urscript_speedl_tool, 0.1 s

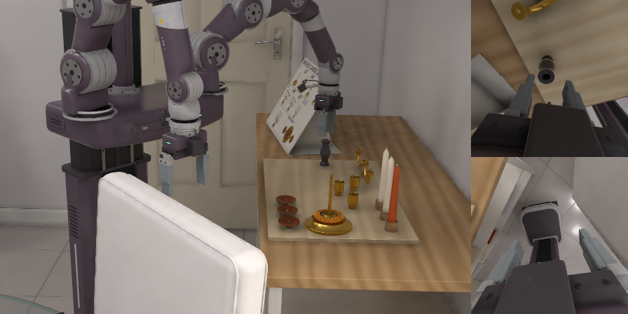R -105 555 1461, 0 100 0, -70 0 -71, 94. L 301 618 2132, -1 100 0, -53 -1 -85, 48. Base. Camera 751, 1 32 95, 100 -2 0

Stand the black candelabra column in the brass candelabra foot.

speedl(in_tool([0.000, 0.000, 0.000, 0.00, 0.00, 0.00]), a=5) # right
rq_move(0) # right
speedl(in_tool([0.000, 0.000, 0.000, 0.00, 0.00, 0.00]), a=5) # left
rq_move(125) # left
set_base([0.000, 0.000, 0.00])
